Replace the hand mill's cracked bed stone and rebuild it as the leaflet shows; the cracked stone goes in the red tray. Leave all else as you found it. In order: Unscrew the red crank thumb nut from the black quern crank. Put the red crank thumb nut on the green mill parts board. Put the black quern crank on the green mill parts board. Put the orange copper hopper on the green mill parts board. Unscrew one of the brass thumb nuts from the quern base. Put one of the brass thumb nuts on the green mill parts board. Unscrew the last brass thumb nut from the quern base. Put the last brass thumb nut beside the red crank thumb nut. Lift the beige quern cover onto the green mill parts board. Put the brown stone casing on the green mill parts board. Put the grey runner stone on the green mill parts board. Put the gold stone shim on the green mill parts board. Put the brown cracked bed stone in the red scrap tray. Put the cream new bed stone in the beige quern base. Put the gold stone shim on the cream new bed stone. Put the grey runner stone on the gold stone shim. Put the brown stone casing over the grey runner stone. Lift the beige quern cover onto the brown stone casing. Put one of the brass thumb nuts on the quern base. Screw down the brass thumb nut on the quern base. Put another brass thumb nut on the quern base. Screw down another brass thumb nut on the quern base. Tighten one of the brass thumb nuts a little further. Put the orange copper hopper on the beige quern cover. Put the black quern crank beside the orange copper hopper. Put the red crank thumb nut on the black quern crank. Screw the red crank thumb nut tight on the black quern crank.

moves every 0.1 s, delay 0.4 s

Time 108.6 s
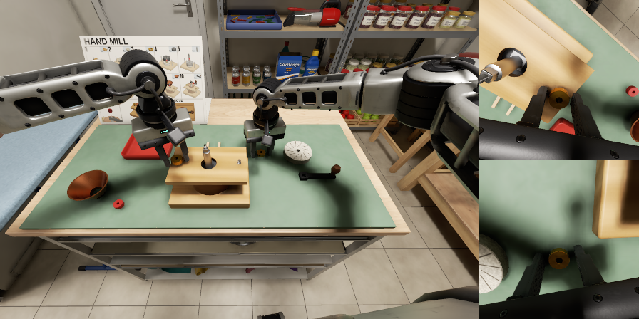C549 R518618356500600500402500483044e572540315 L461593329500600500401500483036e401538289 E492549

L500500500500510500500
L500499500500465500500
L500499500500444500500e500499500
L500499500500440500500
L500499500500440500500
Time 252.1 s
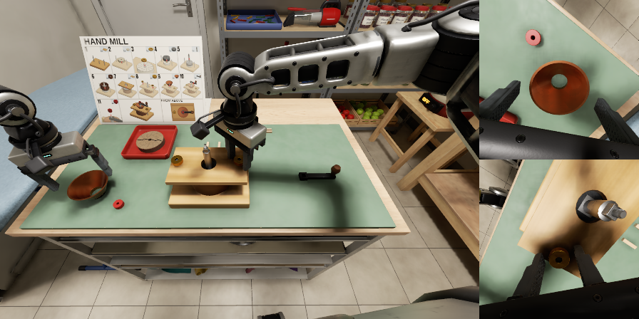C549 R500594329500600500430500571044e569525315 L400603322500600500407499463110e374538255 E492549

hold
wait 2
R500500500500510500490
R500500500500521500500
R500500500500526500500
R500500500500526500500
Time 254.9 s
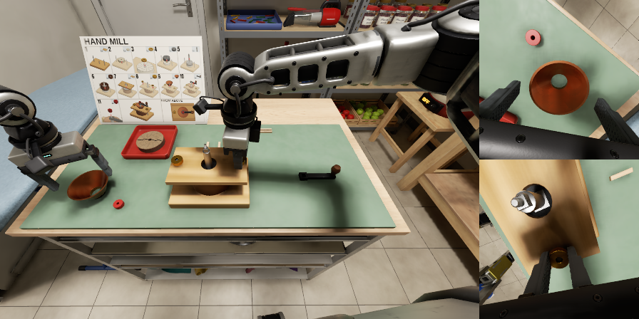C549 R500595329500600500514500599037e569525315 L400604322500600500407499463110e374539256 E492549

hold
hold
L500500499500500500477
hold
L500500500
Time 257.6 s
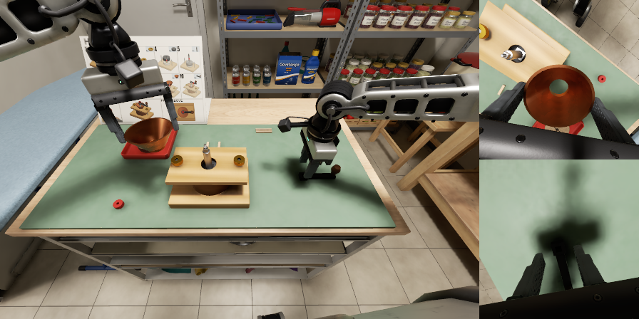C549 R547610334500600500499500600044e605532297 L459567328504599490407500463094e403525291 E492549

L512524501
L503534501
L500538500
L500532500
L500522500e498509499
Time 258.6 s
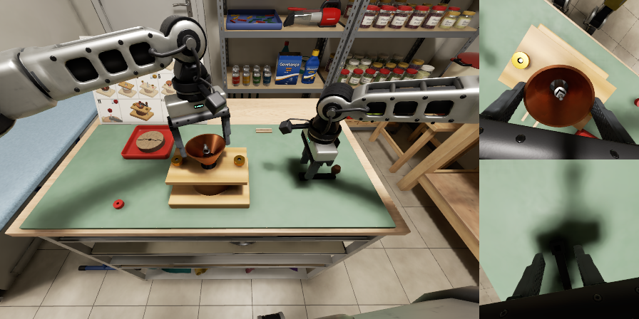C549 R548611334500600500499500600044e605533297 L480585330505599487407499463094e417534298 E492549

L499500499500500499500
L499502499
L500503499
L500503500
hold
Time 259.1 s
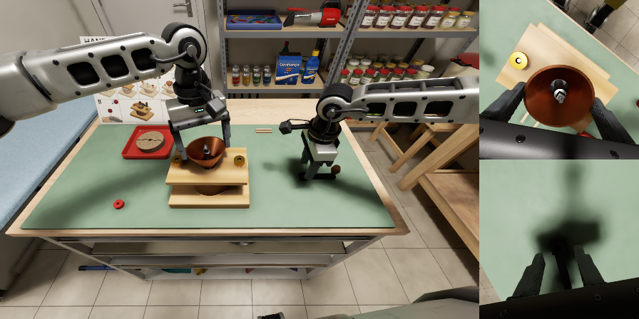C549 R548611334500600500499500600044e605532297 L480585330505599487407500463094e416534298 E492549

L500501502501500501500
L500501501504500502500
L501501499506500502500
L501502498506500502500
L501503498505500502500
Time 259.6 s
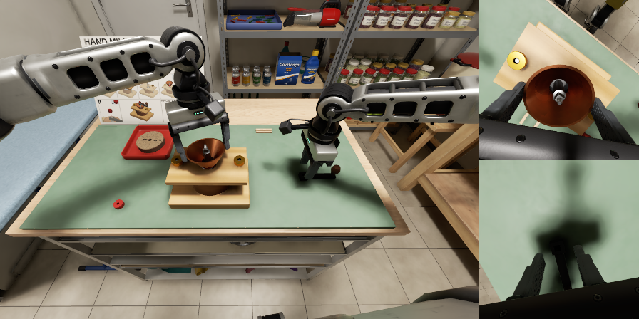C549 R548610334500600500499500600044e605532297 L480587330505599487407500463094e416535298 E492549

L500504498505500502500
L500504498504500502500
hold
hold
hold
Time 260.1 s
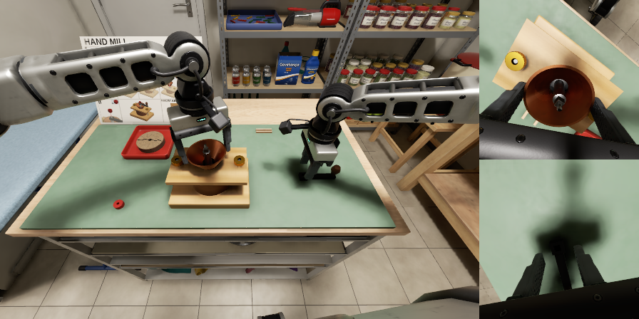C549 R548611334500600500499500600044e605532297 L480588329501600498407500463094e415534297 E492549

R500508499 L500500499500500500516
R500516499
R500519499500501501500
R499517500
R500510500500500500500
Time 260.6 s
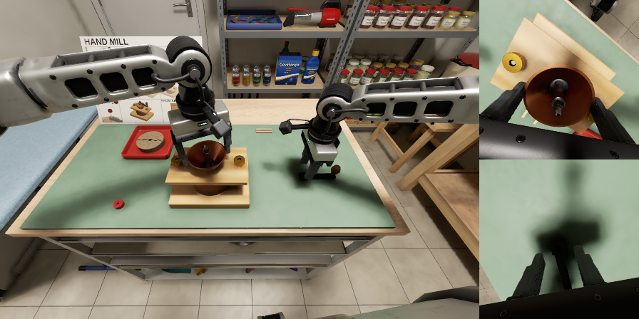C549 R548612334500600500499500600044e605533297 L480589329500600500407500463103e415534297 E492549

R500503500
hold
R500500499500500500471
hold
hold
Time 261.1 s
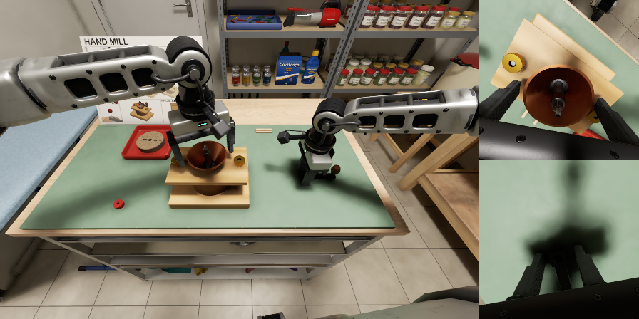C549 R548619334500600500500500600044e604536298 L480589329500600500407500463110e415534297 E492549

hold
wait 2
R500500500500500500490 L500490500
L499479500500498500500
L495471499500491500500
R500499500 L490470497500481500500
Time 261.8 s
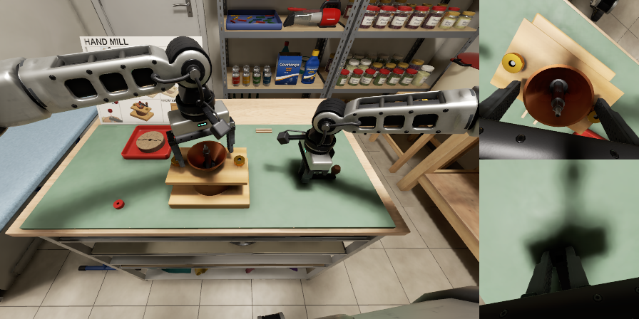C549 R547619334500600500500500600021e604536298 L480589329500600500407500463110e415534297 E492549

R499491500 L482476495500467500500
R496481500 L476486493500456500460
R486471499 L472495492500450500460
R475465498 L471501491500447500460
R467464497e482483514 L471506491500446500464
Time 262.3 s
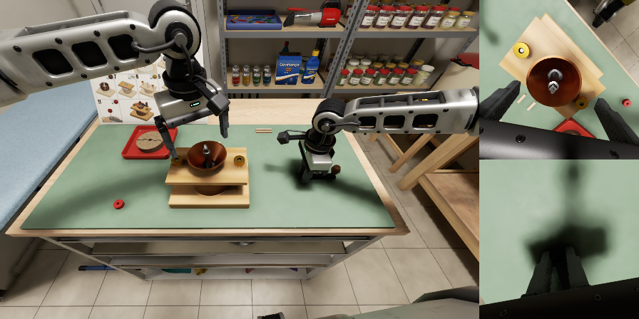C549 R547617334500600500500500600021e604535298 L475576327500600500422500438110e411527295 E492549

R463465497 L471509492500446500500e477501483
R460466496 L470511492499446500500e478499482
R458468496 L471512491499446500500
R458470496 L471515491500446500500
R457471497 L471516492500446501500
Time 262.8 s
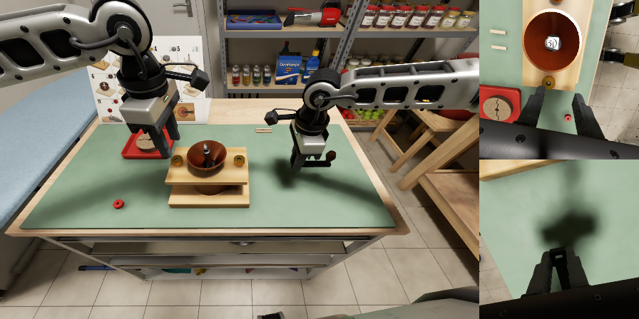C549 R534599333500600500499500600021e597527303 L460576323500600501508501400041e398527287 E492549

R456472496 L471518491500446500500
R455474496 L471520491500447500500
R454476496 L471521491500447500500
R454478496500501500500 L471522492500446500500
R457483496 L471525492500446500500e485507476
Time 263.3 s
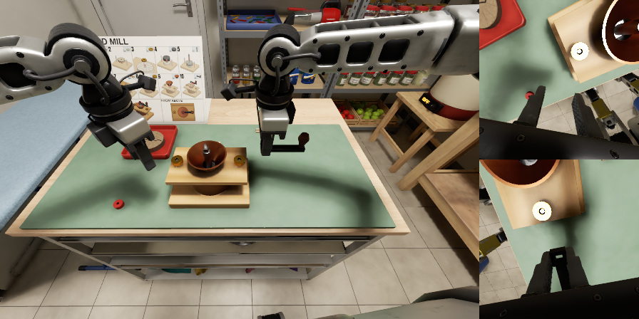C549 R510583331500600500500500600021e579520311 L444585319500600500589500455041e386530276 E492549

R463489497 L471528491500447500500e489506479
R474498498 L472530492500450500500
R486505499 L475531493500454500500
R495506499 L483528495499468500500
R499502500 L492521497500483501500
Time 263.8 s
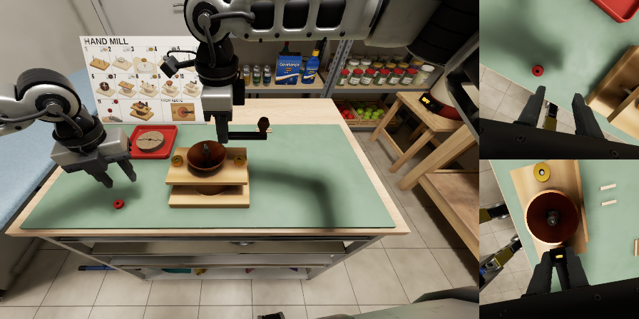C549 R487572329500600500500500600021e558515315 L428598314500600500586500551041e378535263 E492549

L497511499500493501500
hold
R500500500 L500500500
hold
L500500500
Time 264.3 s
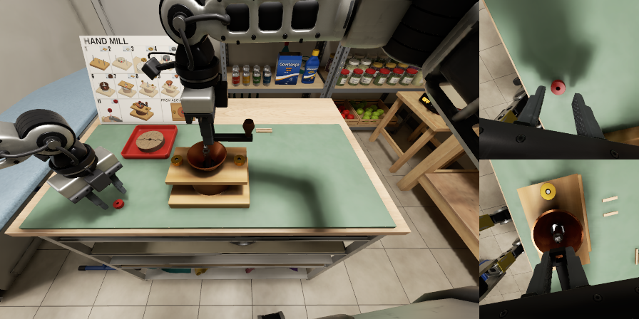C549 R483574329500600500500500600021e554516315 L420610312500600500550500587041e375539258 E492549

R496503500
R492507501
R492509501
R494509500
R497509500
R499508500
R500505500
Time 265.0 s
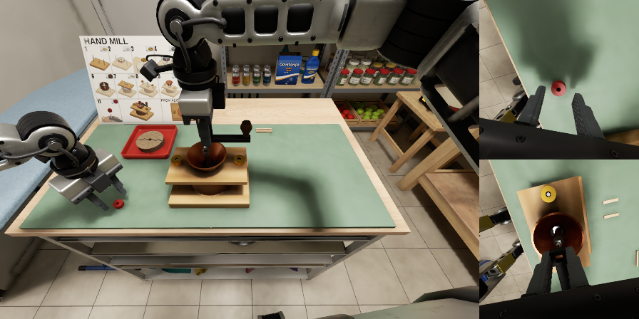C549 R482575329500600500500500600021e552517315 L420610312500600500550500586041e375539258 E492549

hold
hold
R500500500500499500500
hold
hold
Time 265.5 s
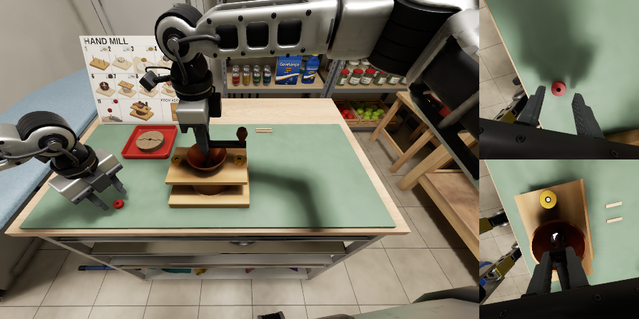C549 R480580329500600500500500600021e551519316 L420610312500600500550500586041e375539258 E492549

hold
R500502500
R500504500
R500506500
R500505500
R500505500
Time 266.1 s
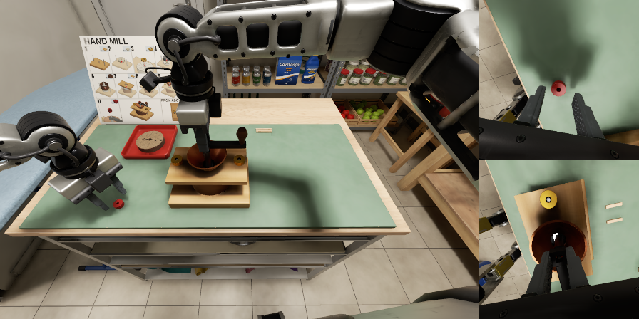C549 R480580329500600500500500600021e551519316 L420610312500600500550500586041e375539258 E492549

R500505500
hold
hold
hold
R500500500500500500523 L499508499
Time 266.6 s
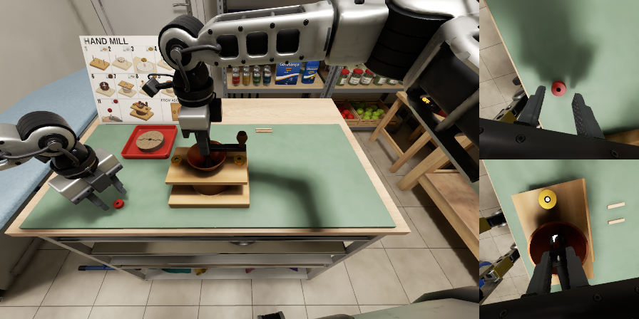C549 R480583329500600500500500600021e551521316 L420610312500600500550500586041e375539258 E492549

R500498500 L499515499
R500490500 L499518500
R501481500500500502500 L500516500
R505472500500501508500e521487498 L500509500
R511468499500502514506e537488497 L500503500501500500476
R515472499500502521500 L501500500
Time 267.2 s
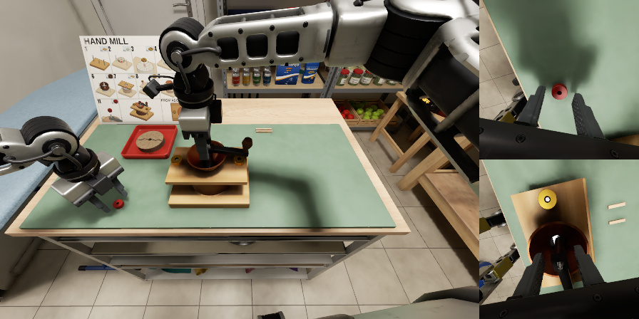C549 R480583329500600500500500600044e551521316 L420613312500600500550501586041e375540258 E492549

R518479499500502526500 L500500499500500500500
R519485500500502528500 L500500500
R519489500500502528500
R519494499500502528500
R520496499501502529500 L500499500500500500490
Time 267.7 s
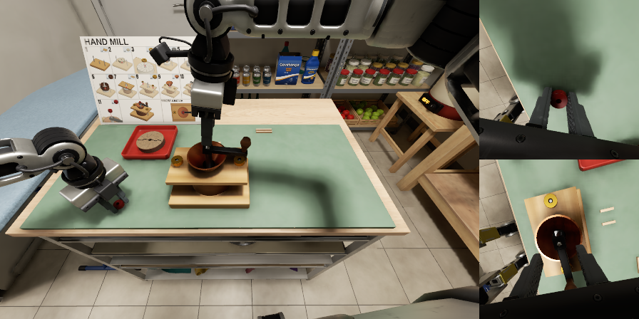C549 R485569329475597501502500600050e573519313 L420618312500600500550500586023e376542258 E492549

R521499500501502529500
R521502500501502528500
R521506499502502528500
R522510499502502528500
R520517501502502525500
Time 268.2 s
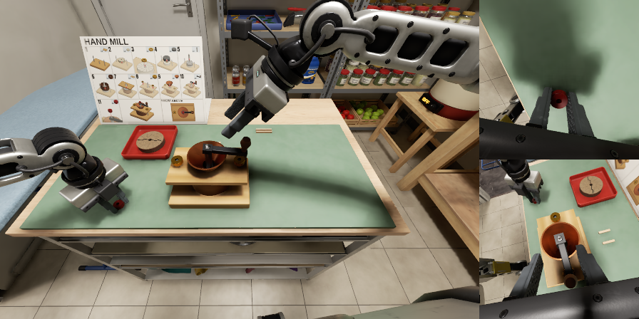C549 R496564328429570504506500600050e604535298 L420618312500600500550500586023e376542258 E492549

R518523502502502521500e510528473
R511524501502501514500e504521483
R505521500501500507500
R501512499
hold
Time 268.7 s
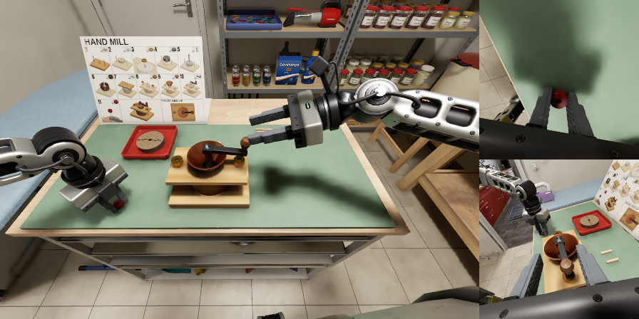C549 R507570328404528510510500599050e617551278 L420618312500600500550500586023e376542258 E492549

hold
hold
hold
R493501501 L501491501
R487502502 L504481501500499500500
R483502503500499500500 L513471504500496500500
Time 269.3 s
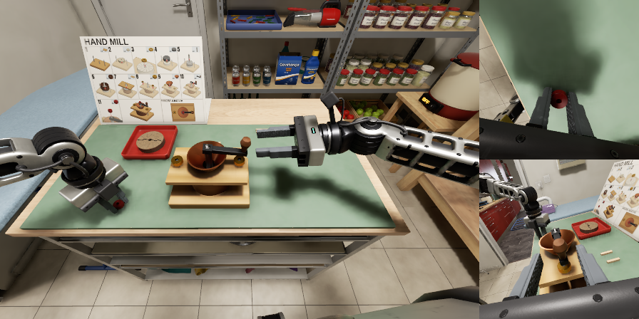C549 R509577328402518510510500599050e617555276 L420618312500600500550500586023e376542258 E492549

R482502503500498500500 L522465507500494500500
R486503502 L530463509500492500500
R493504501 L535464510499490500500e514486528
L538466511499490500500e518487531
R500501500500500500467 L539467512500490500500e520488531
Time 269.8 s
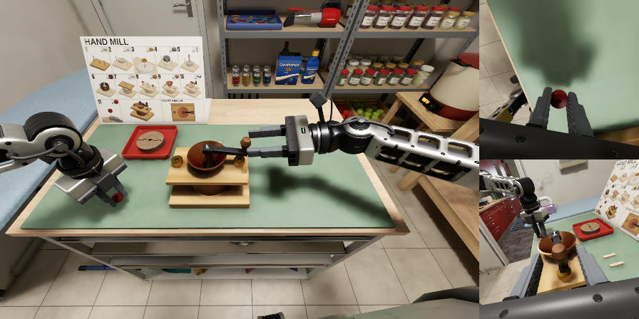C549 R503578329402518509509500600050e613558281 L425607313500600500546500589023e377539261 E492549

R500500500 L540469512500489499500
L540470512500489500500
L541471513500489500500
R500499500 L542473513500489500500
R499498500500500497500 L544474513500488500500
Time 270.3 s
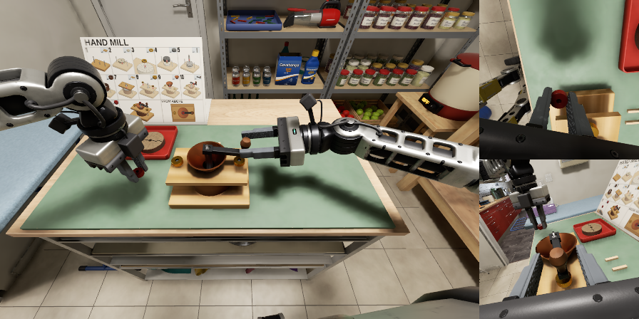C549 R501579330402518508508500600035e611558282 L443590318500600500530500595023e384534274 E492549

R498496500500500494490 L544476513500488500500
R497495500500500493500 L540482512501489499500
R497495500500500493500 L534489510501491499500
R497496499501500493500 L524498507500494500500
R497496500500500494500 L514505504500496500500
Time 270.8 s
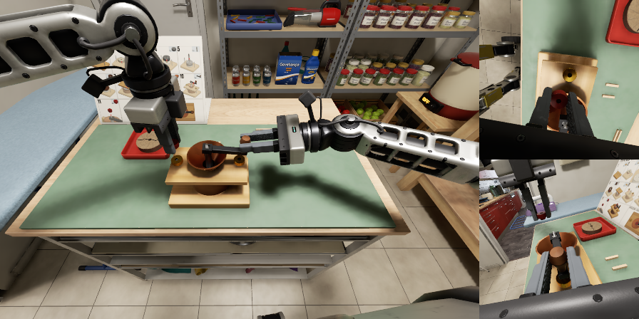C549 R500578330403523508508500600023e612556283 L469573326499600499506501600023e406525292 E492549

R498497500500500496500
L501502501
hold
hold
L499506499
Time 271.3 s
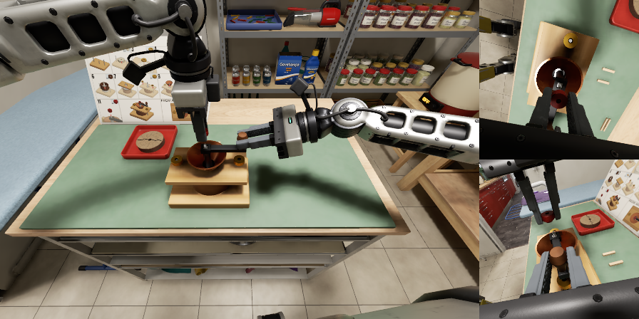C549 R499576330406534508508499600023e611548287 L480572329500600500495500600023e416524297 E492549

L498511499
L498512500
L500511500
hold
L500502500
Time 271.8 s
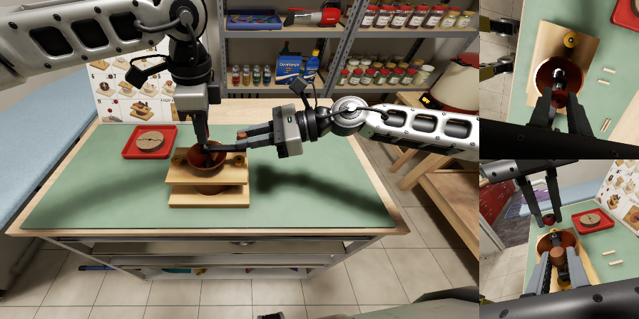C549 R499576329406534508508498600023e611548287 L480573329500600500496500600023e416524297 E492549

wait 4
L499501501
L499503501
L500505500
L500506500
L500506500
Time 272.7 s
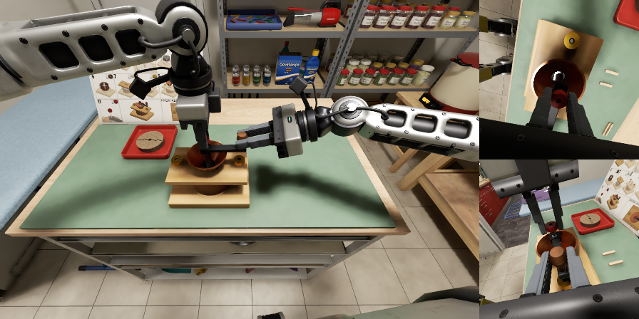C549 R499576330406534508508498600023e611548287 L480577329500600500496500600023e415527297 E492549

hold
hold
hold
L500501500500504500500
L500501500500524500500
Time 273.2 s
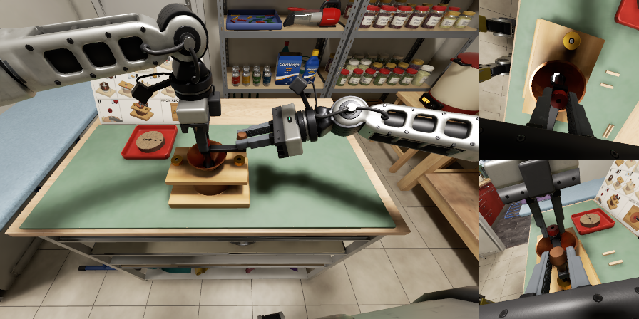C549 R499576330406534508508498600023e611548287 L480579329500600500496500600023e415528297 E492549

L500501500500546500500
L500501500500557500500
L500501499500559500500
L500501499500559500500
L500501499500559500500
L500501499499559500500
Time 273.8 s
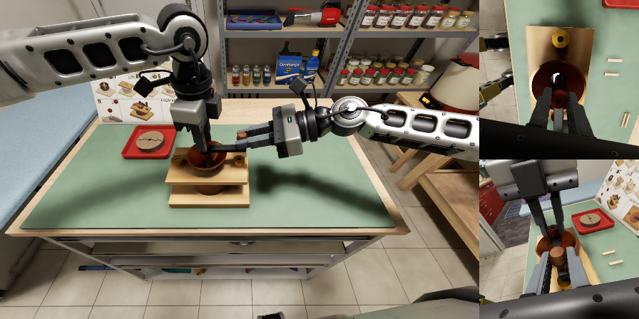C549 R499576330406534508508498600023e611548287 L480579329500600500530500595023e415528297 E492549

L499501499499559501500
L499501499500559501500
L499501499500559501500
L499501500499559501500
L499501500499559501500e500499500
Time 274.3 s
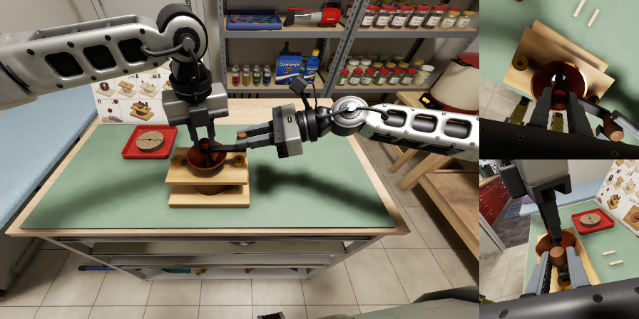C549 R499576329406534508508498600023e611548287 L480579329501600501599499517023e415529297 E492549

L499501499500559501500
L498501499500558500500
L498501500500558500500
L499501500500559501500
L499501500500559501500
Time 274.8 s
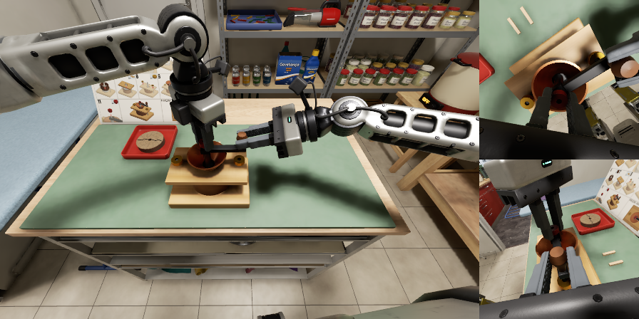C549 R499576329406534508508498600023e611549287 L480580329500600500550500414023e415530297 E492549

L499501500500558501500
L498501500500558501500
L499501500500559501500
L499501501500559501500
L499501501500559501500
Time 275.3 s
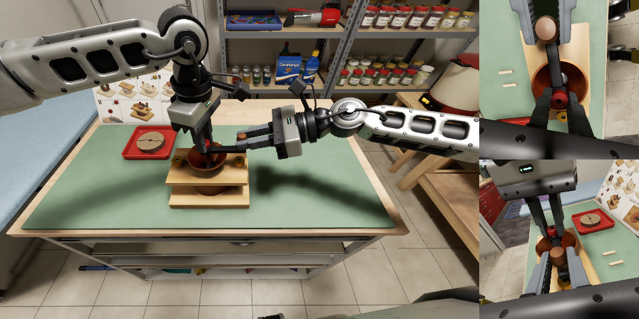C549 R499577330406534508508498600023e611549287 L480580329501600500446500416023e415531297 E492549

L499501500500558500500
L499501500500558500500
L499501500500559501500
L499501500500555501500
L499501500500534500500
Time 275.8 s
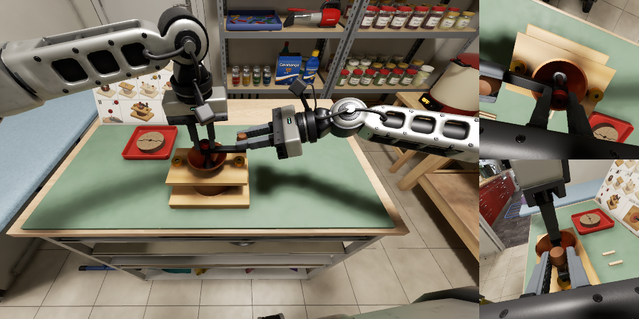C549 R499577330406534509508498600023e611549287 L480580329500600500400500510023e415532297 E492549

L499501500500512500500
hold
hold
L500501500500475501514
L500501500500450501509
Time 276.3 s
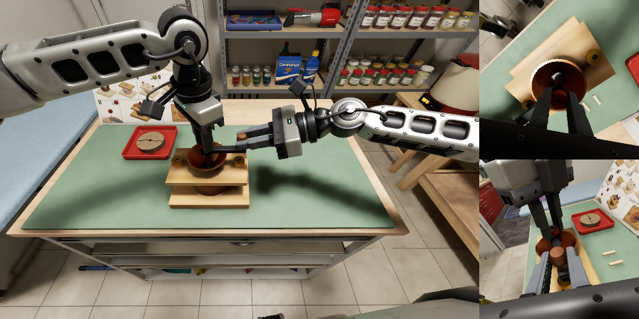C549 R499577330406534508508498600023e611549287 L480580329501600500442501581023e415532297 E492549

L500501500500440500500
L500499500500440500500
L500499500500440500500
Re501500500 L500499500500440500500e500496500
L500500500500440500500
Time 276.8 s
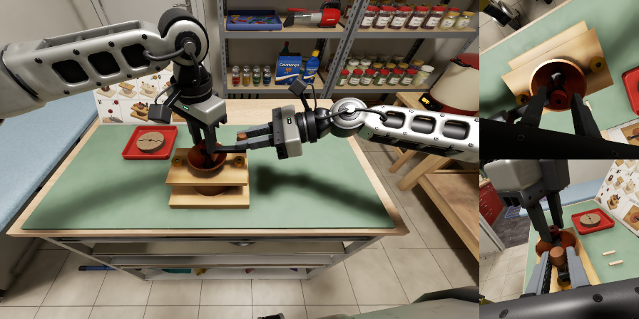C549 R499577330406534508508498600023e611549287 L480581329500600500411500546032e415532297 E492549

L500500501500440500500
L500500500500441500500
L500500500500441500500
L500500500500440500500
L500500500500440500500
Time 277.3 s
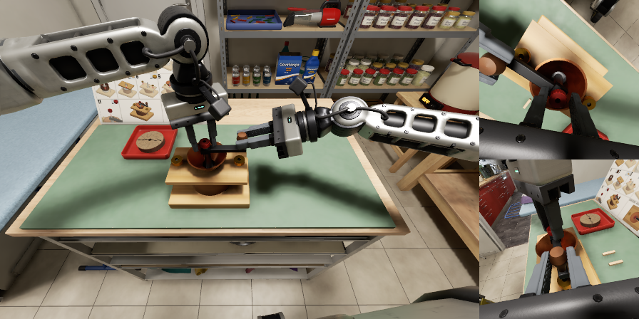C549 R499576330406534508508498600023e611548287 L480580329500600500420500440032e415531297 E492549

L500500500501440500500
L500500500501440500500
L500500500500440500500
L500500500500440500500e500497500
L500500500500440500500
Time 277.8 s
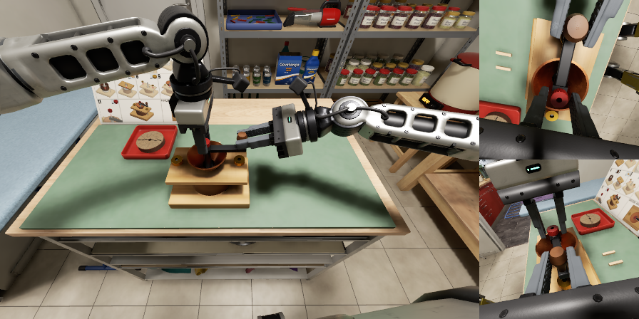C549 R499576330406534508508498600023e611548287 L480580329500600500519500402032e415530297 E492549

L500500500500440500500
L500500500500440500500
L500500500500441500500
L500500499500441500500
L500500500500440500500e501494500
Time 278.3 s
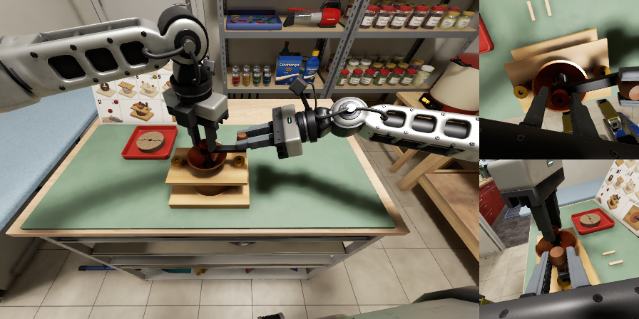C549 R499576330406534508508498600023e611548287 L480580329500600500597500475032e415530297 E492549

L500500500500440500500
L500500500500440500500
L500500500500440500500
L500500500500448500484
L500500500500490500500
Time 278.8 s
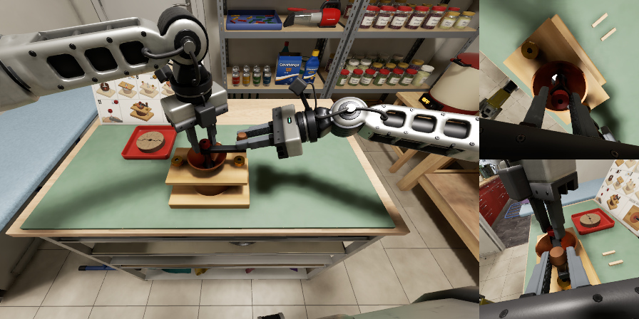C549 R499576330406534508508498600023e611548287 L480580329500600500565500576032e415528297 E492549

L500500500500535500500
L500500500500556500500
L500500500500560500500
L500500499500560500490
L500500499500560500500
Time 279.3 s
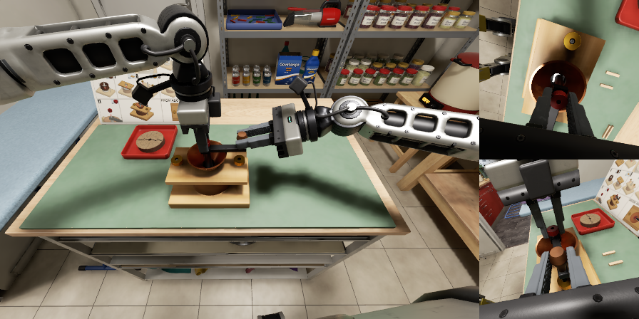C549 R499576329406534508508498600023e611548287 L480580329500600500509500600023e415527297 E492549

L500500499499560500500
L500500499499560501500
L500500499500560501500
L499500499500560500500
L499500500499560500500
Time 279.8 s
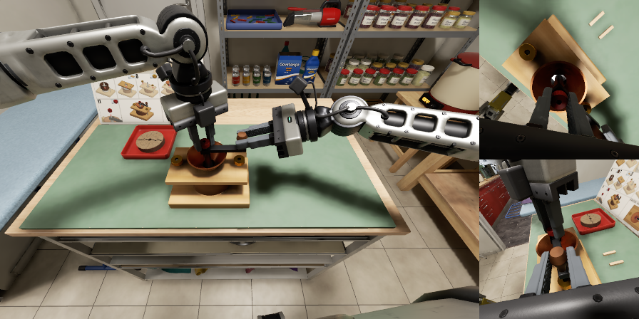C549 R499576329406534508508499600023e611548287 L480580329501600501593499536022e415529297 E492549

L499500500500560501500
L499500499500560501500
L498500499500560501500
L498500500500560501500
L498500500500559501500
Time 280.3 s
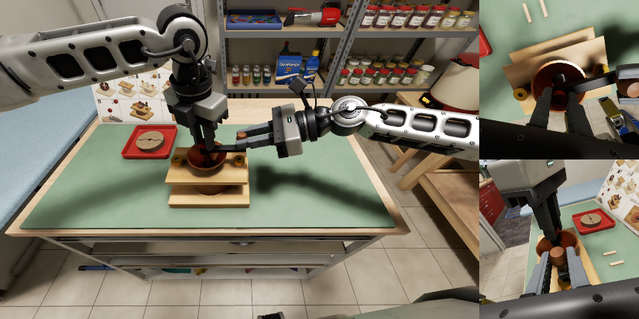C549 R498576329406534508508499600023e611548287 L480580329501600500580499440022e415530297 E492549

L499500500500559501500
L499500500500560501500
L499500500500560501500
L499500501500560500500
L499500501500560500500
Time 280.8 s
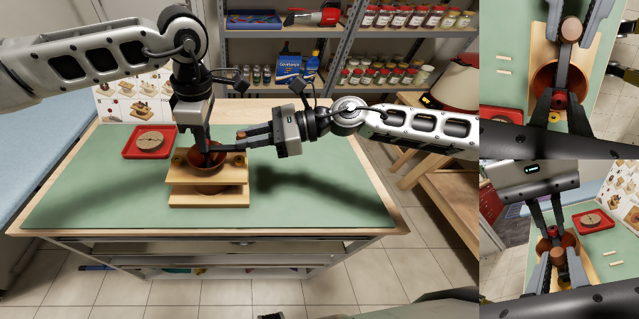C549 R498576329406534508508498600023e611548287 L480580329501600500481500402022e415531297 E492549

L499500501500560500500
L499500500501560501500
L499500500501560501500
L499500501500560500500
L499500501500555500500
